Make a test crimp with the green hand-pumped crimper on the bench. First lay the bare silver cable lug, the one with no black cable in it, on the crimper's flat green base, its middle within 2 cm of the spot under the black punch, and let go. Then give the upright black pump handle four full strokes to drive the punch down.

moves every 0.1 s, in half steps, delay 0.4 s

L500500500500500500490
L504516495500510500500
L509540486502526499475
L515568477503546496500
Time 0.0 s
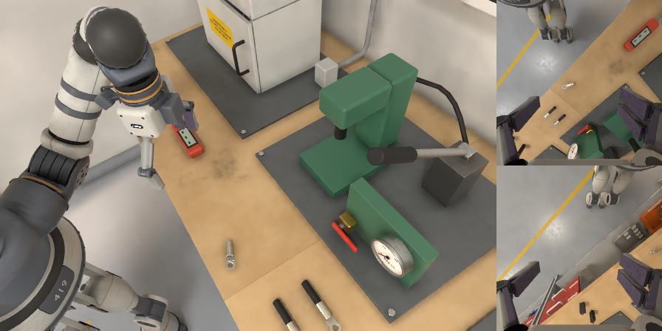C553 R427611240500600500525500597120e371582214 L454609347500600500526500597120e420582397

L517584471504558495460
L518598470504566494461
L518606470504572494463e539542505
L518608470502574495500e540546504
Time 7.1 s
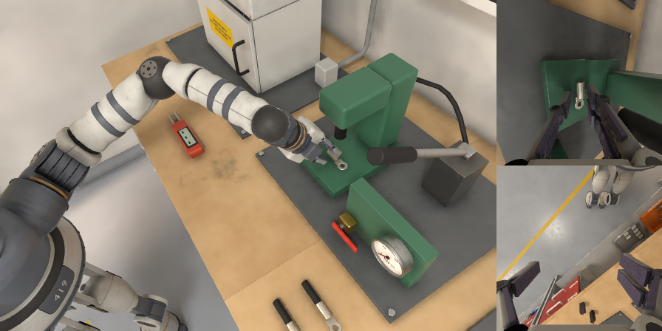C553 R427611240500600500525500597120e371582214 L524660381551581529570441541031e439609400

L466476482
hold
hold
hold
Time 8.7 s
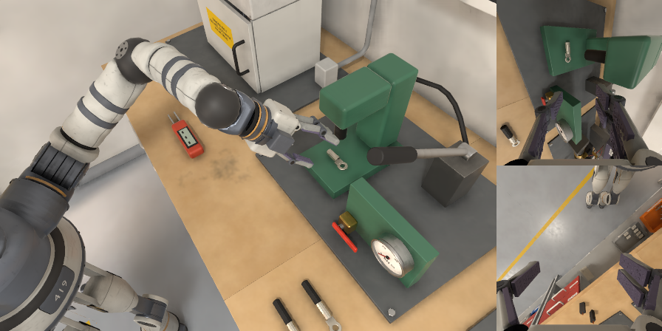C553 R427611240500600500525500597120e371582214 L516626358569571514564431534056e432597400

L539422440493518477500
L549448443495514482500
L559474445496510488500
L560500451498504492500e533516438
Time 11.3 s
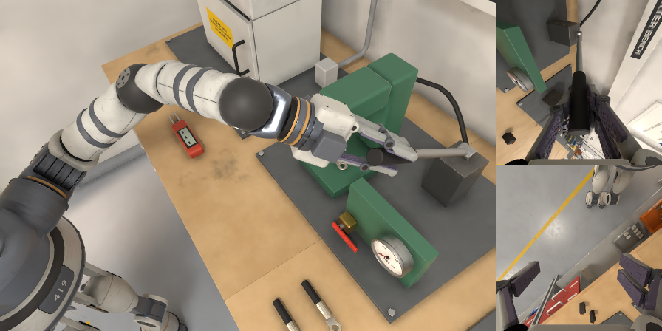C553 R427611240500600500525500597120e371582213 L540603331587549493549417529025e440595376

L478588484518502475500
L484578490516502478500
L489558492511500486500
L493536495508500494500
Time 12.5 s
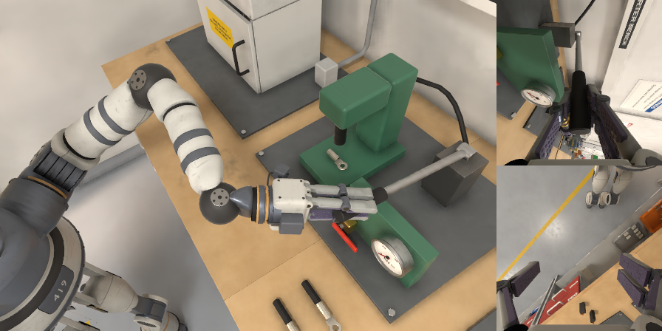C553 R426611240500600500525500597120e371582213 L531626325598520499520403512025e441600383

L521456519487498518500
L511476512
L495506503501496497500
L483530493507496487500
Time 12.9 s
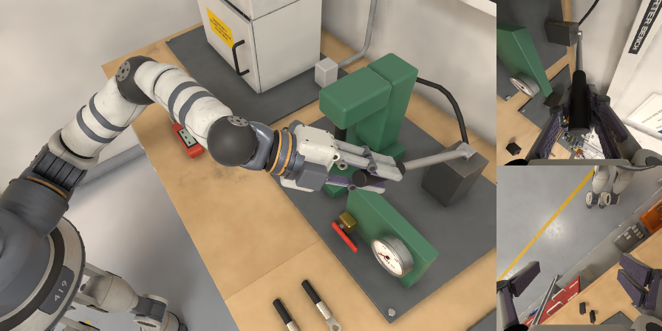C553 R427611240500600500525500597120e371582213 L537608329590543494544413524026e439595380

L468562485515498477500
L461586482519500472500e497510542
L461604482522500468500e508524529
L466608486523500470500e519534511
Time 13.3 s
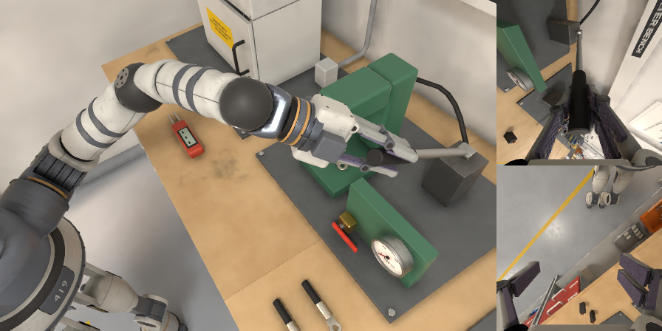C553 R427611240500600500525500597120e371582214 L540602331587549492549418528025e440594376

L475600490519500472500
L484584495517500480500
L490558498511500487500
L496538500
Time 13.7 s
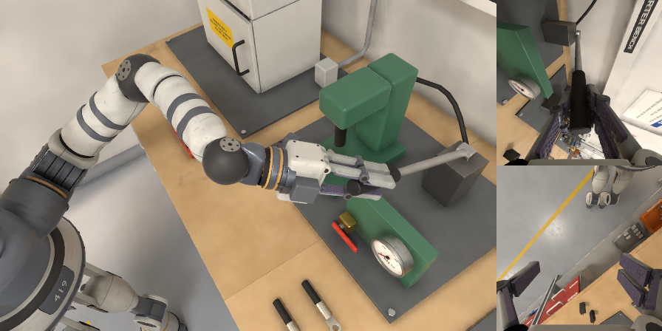C553 R427611240500600500525500597120e371582213 L534616327595531497531407519025e439595383

L502506504500498509500
L505476506494498519500
L514442513488498529500
L521418519482498534500
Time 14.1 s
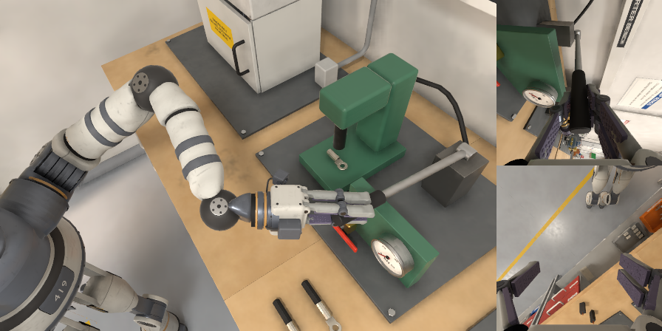C553 R427611240500600500525500597120e371582213 L530631325599512499512401509025e443602382

L529404526477498539500e479466502
L535406529477498539500e489478488
L535418529480498535500
L534432527482498527500
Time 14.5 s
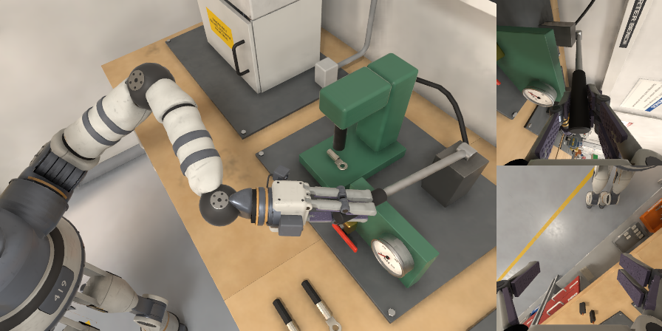C553 R426611240500600500525500597120e371582213 L530627325598520499520403511025e441599382

L524458521487498518500
L513476516494496510500
L496508505502496499500
L480536497507496487500
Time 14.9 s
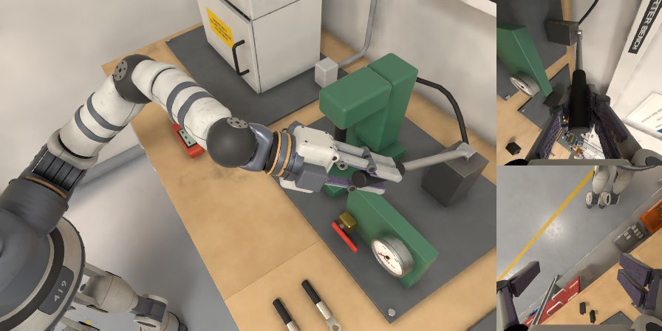C553 R427611240500600500525500597120e371582213 L537608329590543494543413524026e438593380

L463570490513498477500e489498548
L457590486518500473500e498508539
L459604485521500471500e508518520
L467604488522500473500e518528504
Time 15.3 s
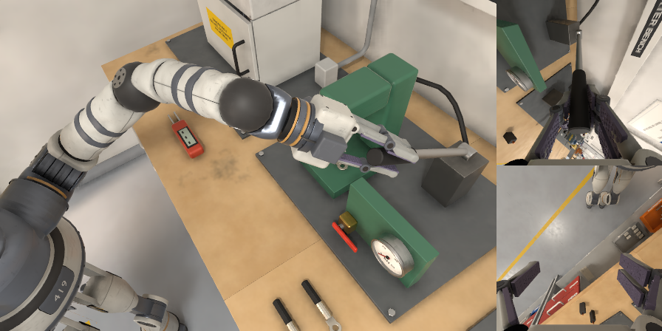C553 R427611240500600500525500597120e371582214 L540602330587549492549417528025e439593375

L476596492521500476500
L482580496517500480500
L490558498511498487500
L494534501
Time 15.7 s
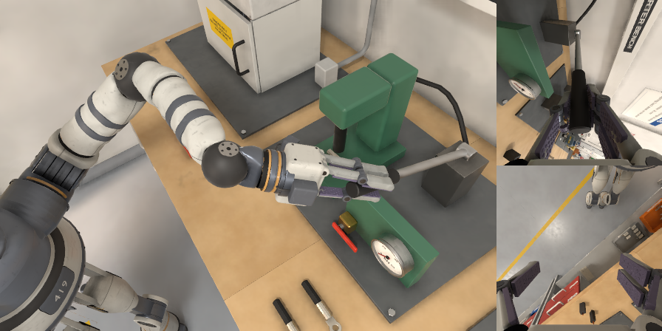C553 R427611240500600500525500597120e371582213 L533616326595530497530406519025e438594383

L500502504499498507500
L505474509494498519500
L513442516488498529500
L522422520482498534500
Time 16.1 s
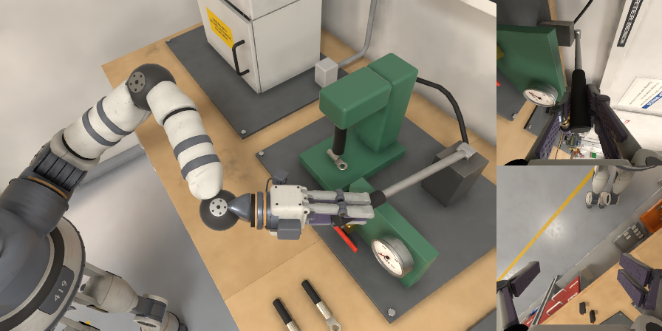C553 R427611240500600500525500597120e371582213 L530631324599512499513401509025e442600381

L531408529479498538500e478468505
L537406533477498539500e488480490
L538420534480496535500e499492476
L533440530482496527500
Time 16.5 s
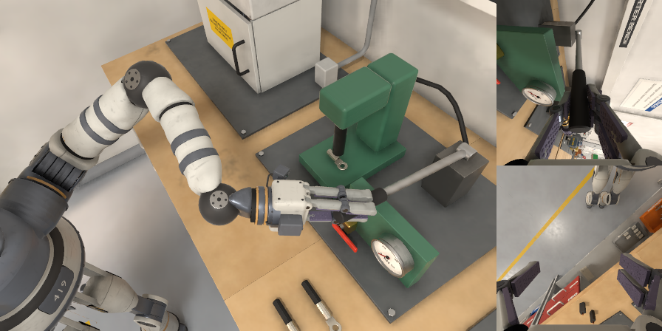C553 R426611240500600500525500597120e371582213 L530626325598520498521403511025e440597382

L524460526487496518500
L514478518492496511500
L496508506502496499500
L482536496508496489500
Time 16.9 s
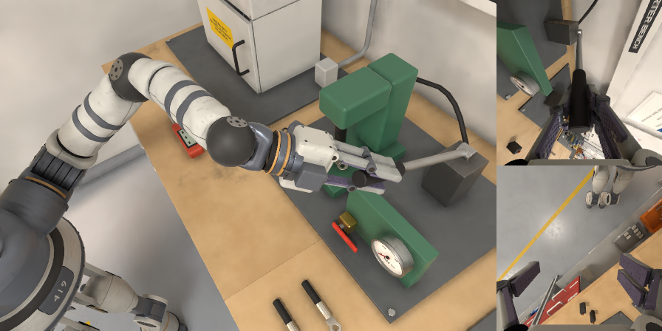C553 R426611240500600500525500597120e371582213 L537608328590543493543413523025e437592380

L469566487514496479500
L460586484518498473500e495502530
L461600482523500470500e506514520
L467602483523500470500e520528503
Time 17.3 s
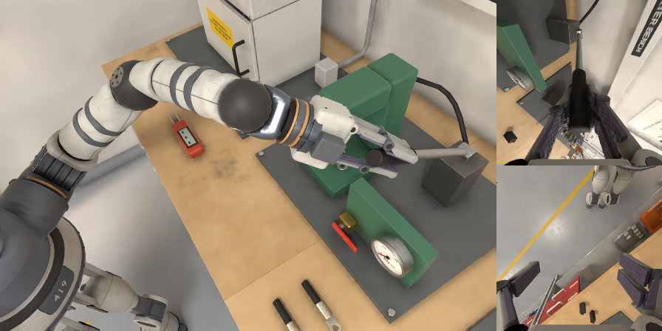C553 R427611240500600500525500597120e371582213 L540602330587548492549417528025e438592376

L476592488520500474500
L482578491516500478500
L488558495511500487500
L493538499508500494500
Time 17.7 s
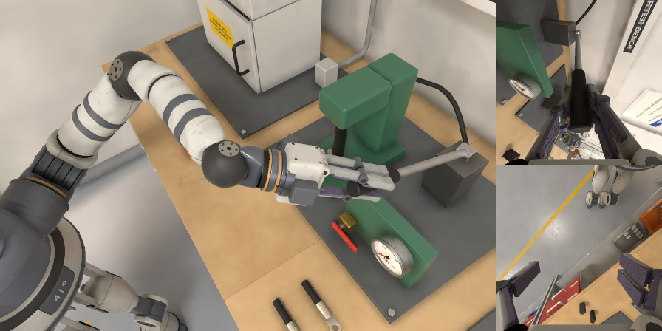C553 R427611240500600500525500597120e372582213 L533616326595530497530407519025e437592381

L496522500
hold
hold
hold
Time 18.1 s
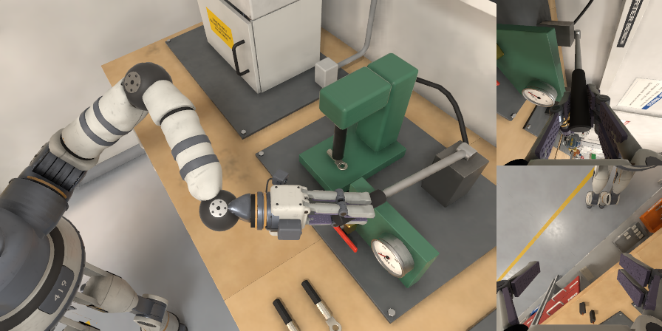C553 R427611240500600500525500597120e371582213 L530630324599513499513401509025e441598379

L502492504498500510500
L506472508493500517500
L513440516488498529500
L520422521483498536500e471464517
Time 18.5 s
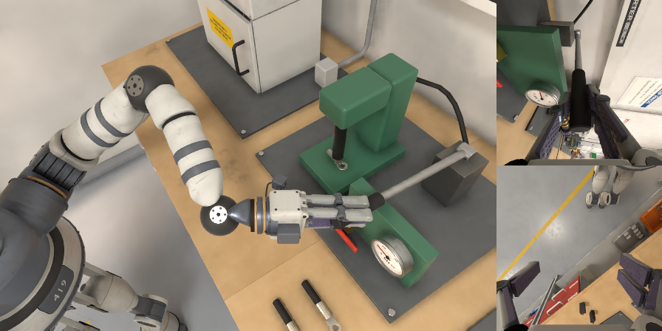C553 R427611240500600500525500597120e371582213 L529632324599511499511401508025e442599379

L527408527477498539500e476468506
L533408528477498539500e486480491
L533416530481496532500e499490476
L531432529482496527500
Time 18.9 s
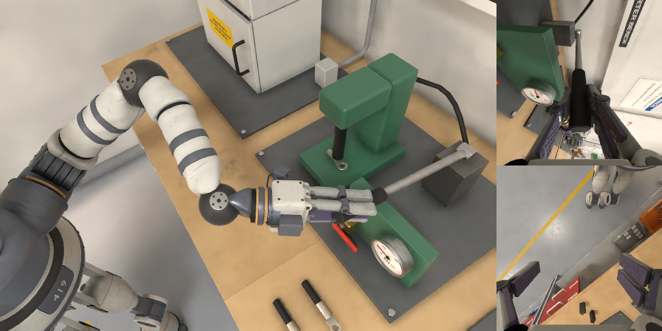C553 R426611240500600500525500597120e371582213 L530626325598520498520403511025e439595380

L523458522487498518500
L513478516492498511525
L505492511
L500498509499496503500
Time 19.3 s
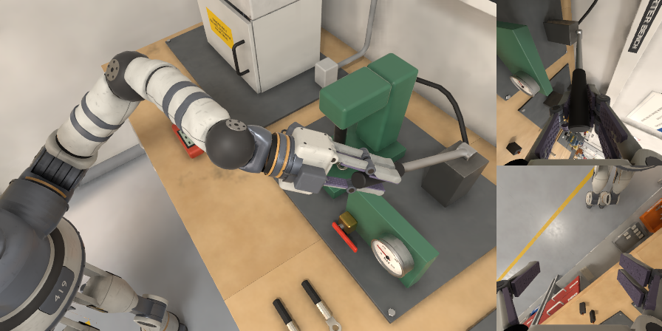C553 R427611240500600500525500597120e371582213 L536608328590543494543413523025e437591379

hold
L500498500
hold
L502502499500500500510
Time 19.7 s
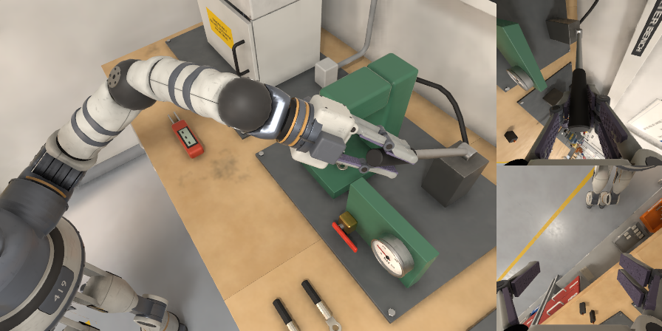C553 R427611240500600500525500597120e371582213 L540602330586550491550418528027e438592375

L498500501
L493498499
L476488501
L459476503
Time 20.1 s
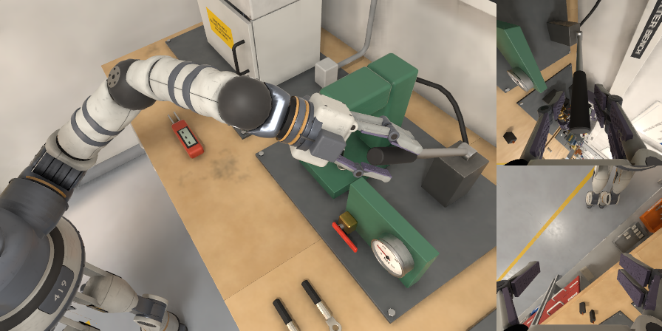C553 R427611240500600500525500597120e371582213 L540602331586550492550418529051e438591374

L440464506
L430460504
L426460504e464472534
L428462504e472482533
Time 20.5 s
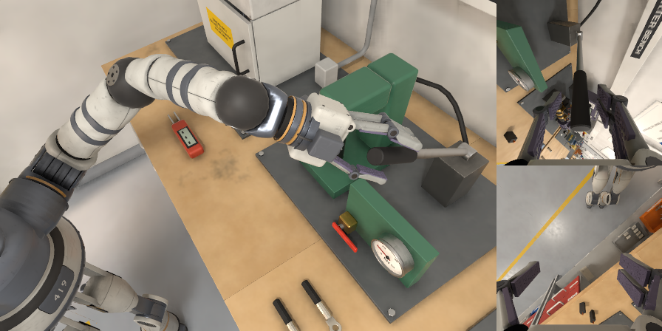C553 R427611240500600500525500597120e371582213 L538601331586550492550418529061e437590376

L435466504e482492530
L446472505e490498523
L469484505e497502513
hold
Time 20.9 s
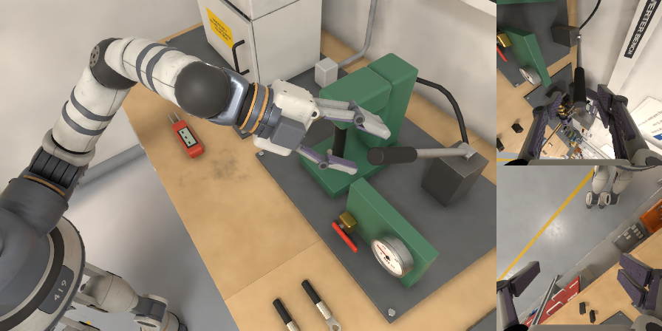C553 R427611240500600500525500597120e371582213 L526594332587549492549418529061e430584383

L499498498
hold
hold
hold
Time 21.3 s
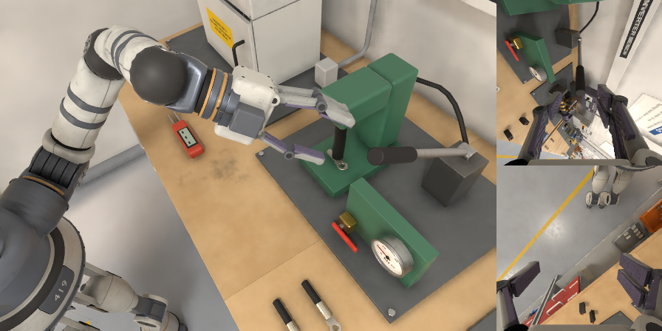C553 R427611240500600500525500597120e372582213 L515588333586550492550418529061e427584388

hold
hold
hold
hold
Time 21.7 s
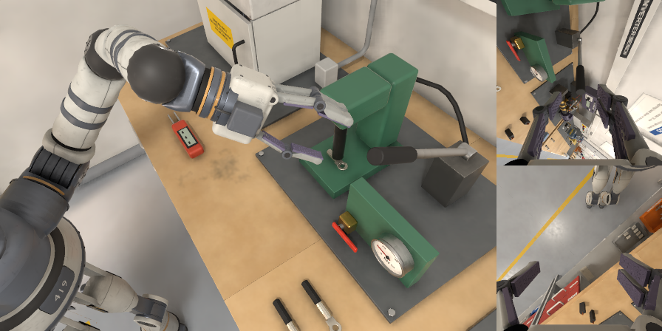C553 R427611240500600500525500597120e371582213 L515588333586550492550418529061e427584388

hold
hold
hold
hold
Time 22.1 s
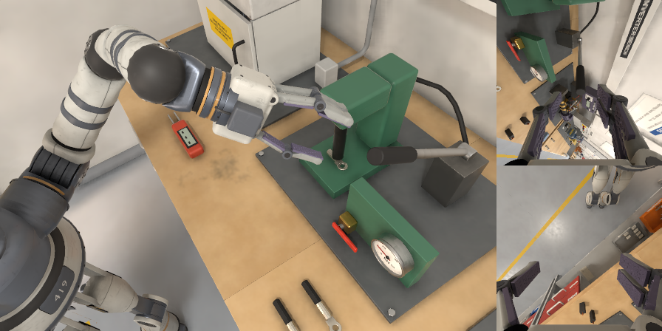C553 R427611240500600500525500597120e371582213 L515588333586550492550418529061e427584388

hold
hold
hold
hold
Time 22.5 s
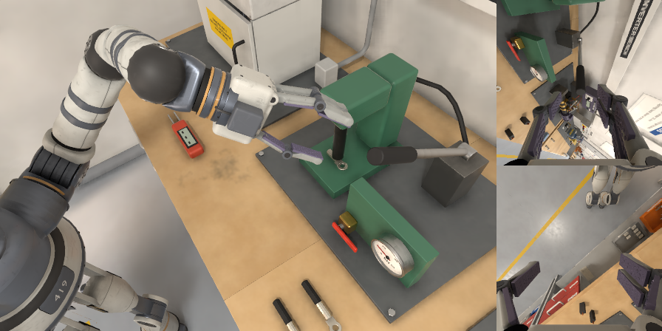C553 R427611240500600500525500597120e371582213 L515588333586550492550418529061e427584388

done
